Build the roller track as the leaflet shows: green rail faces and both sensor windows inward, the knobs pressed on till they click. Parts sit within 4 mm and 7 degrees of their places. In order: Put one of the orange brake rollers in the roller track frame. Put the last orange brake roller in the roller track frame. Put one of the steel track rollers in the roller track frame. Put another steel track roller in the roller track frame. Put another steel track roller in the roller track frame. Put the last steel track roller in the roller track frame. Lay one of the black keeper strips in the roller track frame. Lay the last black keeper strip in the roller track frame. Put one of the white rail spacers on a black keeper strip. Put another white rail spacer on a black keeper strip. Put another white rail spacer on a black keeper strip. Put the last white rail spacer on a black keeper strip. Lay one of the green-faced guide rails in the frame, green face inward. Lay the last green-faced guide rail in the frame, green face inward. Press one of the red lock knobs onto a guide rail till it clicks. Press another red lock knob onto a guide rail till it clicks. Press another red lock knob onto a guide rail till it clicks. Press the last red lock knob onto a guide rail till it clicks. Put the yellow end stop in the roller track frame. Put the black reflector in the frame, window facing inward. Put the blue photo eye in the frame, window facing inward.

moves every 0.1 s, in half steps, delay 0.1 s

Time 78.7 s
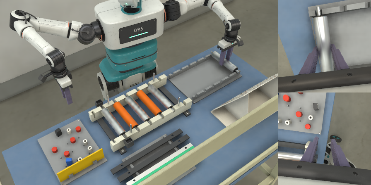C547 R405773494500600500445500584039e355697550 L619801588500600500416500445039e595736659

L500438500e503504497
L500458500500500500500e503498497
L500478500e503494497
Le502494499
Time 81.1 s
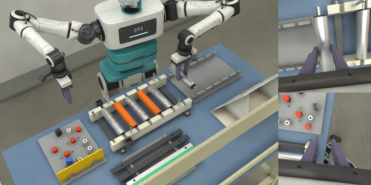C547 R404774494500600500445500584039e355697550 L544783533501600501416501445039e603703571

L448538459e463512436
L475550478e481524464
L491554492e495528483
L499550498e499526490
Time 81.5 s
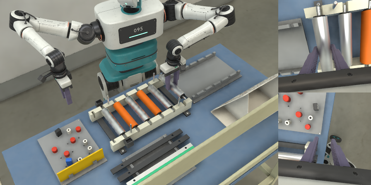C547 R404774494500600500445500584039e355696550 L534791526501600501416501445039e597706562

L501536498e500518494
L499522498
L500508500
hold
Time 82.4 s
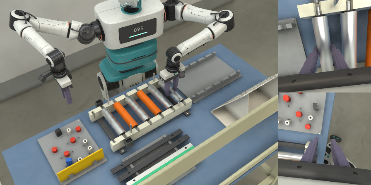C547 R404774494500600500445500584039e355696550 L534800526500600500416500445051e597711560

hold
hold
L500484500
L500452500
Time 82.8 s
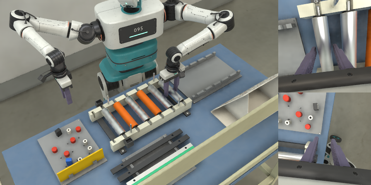C547 R404774494500600500445500584039e355696550 L534800526500600500416500445052e597711560

L505424503
L512408507
L532410518
L558426529e534470573
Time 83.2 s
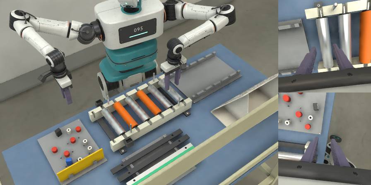C547 R404774494500600500445500584039e355696550 L536782527500600500416500445052e600702568

L578448540
L588466545
L593480548
L596488549
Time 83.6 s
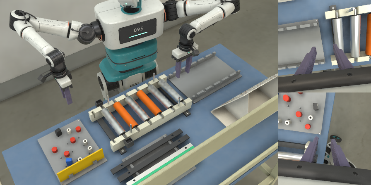C547 R405774494500600500445500584039e355696550 L553772536499600499416499445052e610703590

L594492550e525530605
L593496548e515532600
L578506538e508534579
L551522525e504528549
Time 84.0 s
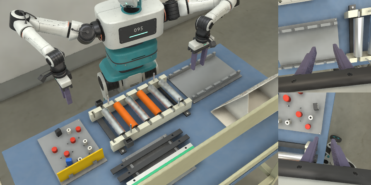C547 R404774494500600500445500584039e355696550 L573770547499600499416499445052e614711612

L527524513e501514525
hold
L502502499
hold
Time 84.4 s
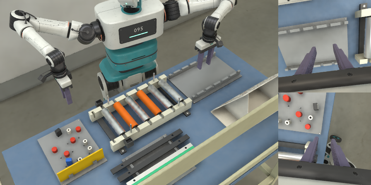C547 R404774494500600500445500584039e355696550 L578773549500600500416500445052e614713615

hold
B498500505
B494500516
B491500528
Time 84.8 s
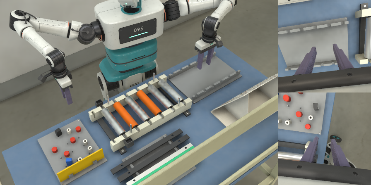C547 R405774494500600500444500583039e356696549 L579774551500600500417500444052e613712619

L501500504 B490500529
B494500517
L499500498
hold
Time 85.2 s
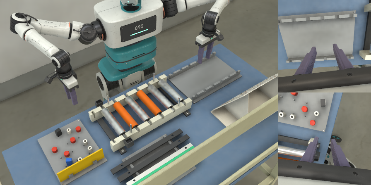C547 R411773493500600500439500579039e357696544 L580774561500600500421500439052e610713629

hold
hold
hold
R502502499
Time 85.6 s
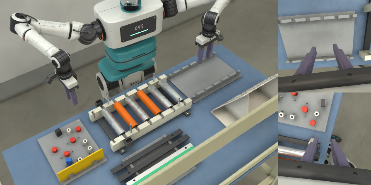C547 R411773492500600500439500579039e357696544 L580774560500600500421500439052e611713629

R505502496501502498500
R513504494502504493500e495522489
R520508490503506489500e491538484
R529512485502506487500e493546475
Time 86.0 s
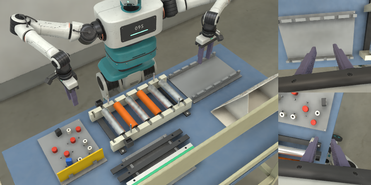C547 R413774491504600501441501581039e356701542 L580774560500600500421500439052e611713629

R539512482504508486500e494550466
R548510480508508483500e498558457
R556510477508506483500e504564449
R564508475508504485500e512560440
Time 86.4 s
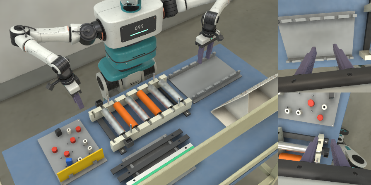C547 R422777487516599505446504584039e356714533 L580774560500600500421500439052e611712629

R572504475509502487500e523550431
R578498475507500490500e534542423
R580492474507498494500e545536420
R580484474506496498500e555520417 Le498498501
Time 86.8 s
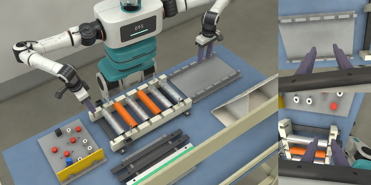C547 R438777482524596511447503585039e364724516 L580774560500600500421500439052e611712629

R576480476503496503500e561504417
R576470474498496509500e571486421 Le499500498
R568468476495496512500e572470433
R556466477494496514500e567462445
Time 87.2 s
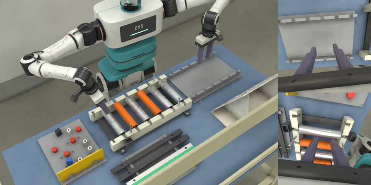C547 R453773477521597514445500583039e375723503 L580774560500600500421500439052e611712629

R546464480492498515500e560458457
R538464481487500514500e559458466
R530466483487502514500e548454478
R525468484489502514500e543458483
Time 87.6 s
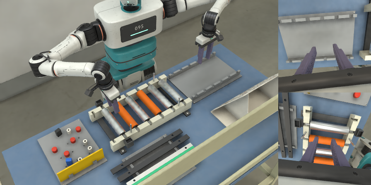C547 R465764472508599507443499582039e391712492 L580774560500600500421500439052e611712629

R517472487491502511500e533464490
R512482490492502509500e522472496
R507488494
R502496499498500501500
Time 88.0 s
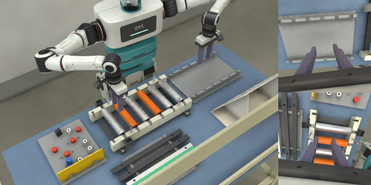C547 R468759469500600501445499583039e397706490 L580774560500600500421500439052e611712629

R500500500
hold
hold
R526518490
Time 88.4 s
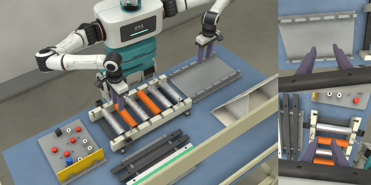C547 R468759469500600500445500584039e397705490 L580774560500600500421500439052e611712629

R552540479
R569554472
R576558469
R578560469
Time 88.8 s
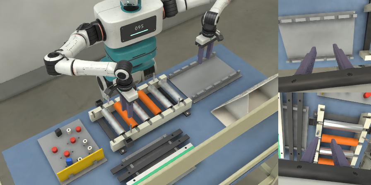C547 R482769464500600501445499584039e410708485 L580774560500600500421500439052e611712629

R578562469
R578562469
R578560469
R580560466
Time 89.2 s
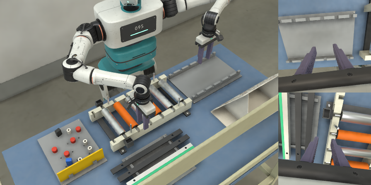C547 R499783457499600501445499584039e429714482 L580774560500600500421500439052e611712629

R578560467
R567552472
R552540479
R530522487
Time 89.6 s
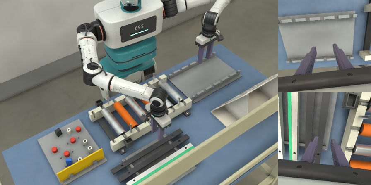C547 R514794451500600501445499584039e447721483 L580774560500600500421500439052e611712629

hold
hold
hold
hold
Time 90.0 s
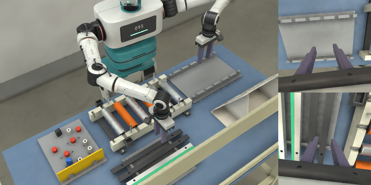C547 R515795451500600500445500584039e448721483 L580774560500600500421500439052e611712629

hold
R480504487
R458512471
R441522461
R438530460
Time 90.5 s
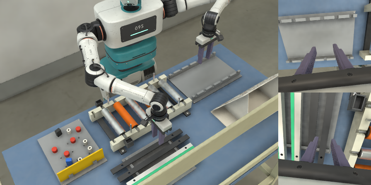C547 R509797446500600500445500583039e442722482 L580774560500600500421500439052e611712629

R456538471
R477542486
R490536495
R497524497
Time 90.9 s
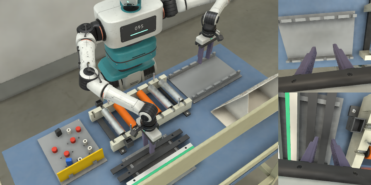C547 R501805441500600500445500583039e438726482 L580774560500600500421500439052e611712629

R500510500
hold
hold
R500500500500500500476
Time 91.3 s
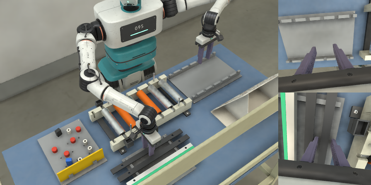C547 R501807441500600500445500583039e439727482 L580774560500600500421500439052e611712629

hold
hold
hold
hold
hold
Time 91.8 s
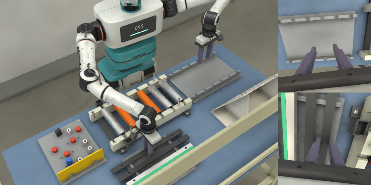C547 R501807441500600500445500583024e439727482 L580774560500600500421500439052e611712629

R502496499
R502480499
R500458500
R498440501
R500432500e496458501
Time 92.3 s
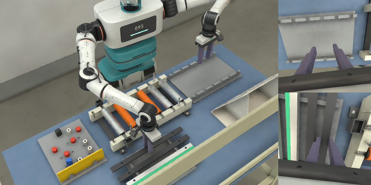C547 R501799441500600500445500583024e438723481 L580774560500600500421500439052e611712629

R500442500e501462502
R500458500e501478502
R500478500e501490502
Re502500499
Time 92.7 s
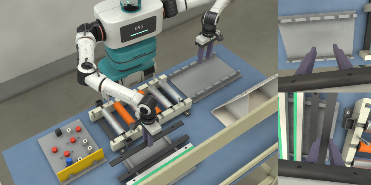C547 R501790441500600500445500583024e437718482 L580774560500600500421500439052e611713629

hold
hold
hold
hold
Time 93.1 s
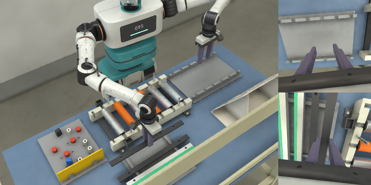C547 R501790441500600500445500583024e438718482 L580774560500600500421500439052e611712629

R508484527
R516468556
R520458575
R523456585
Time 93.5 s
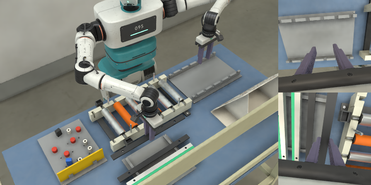C547 R503785449500600499445501584024e436716482 L580774560500600500421500439052e611712629

R524456589
R524456589
R525462586
R523474579
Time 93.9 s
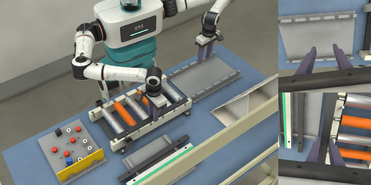C547 R508776468500600499445501584024e434710482 L580774560500600500421500439052e611712629

R516498556
R509520531
R503518512
hold
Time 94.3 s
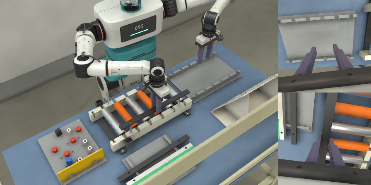C547 R511777479500600500445500583024e436709483 L580774560500600500421500439052e611712629

hold
R498506501
R498512501
R498514501e500498500
R500516500
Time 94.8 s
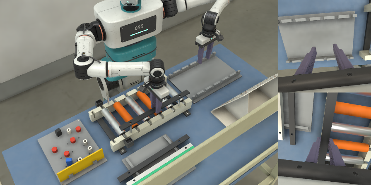C547 R511778479500600500445500583024e436710483 L580774560500600500421500439052e611712629

R500534500
R500556500
R500562500
R500556500
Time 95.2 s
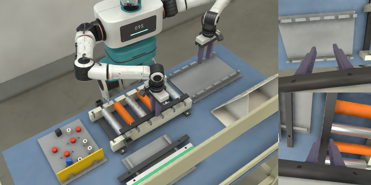C547 R511788479500600500445500584024e436714482 L580774560500600500421500439052e611712629

R500538500
R500520500
hold
hold
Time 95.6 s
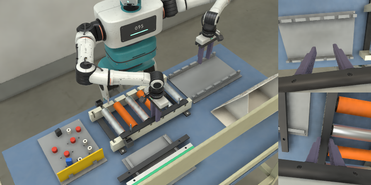C547 R511795479500600500445500583024e436717482 L580774560500600500421500439052e611712629

R500502500500500500515
R500502500500500500514
hold
hold
R500496500
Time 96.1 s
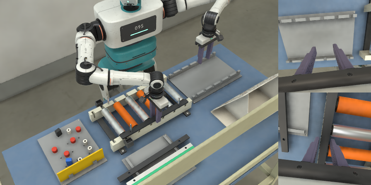C547 R511795479500600500445500583038e436717482 L580774560500600500421500439052e611712629

R500472500
R502452493
R509458468
R518480441
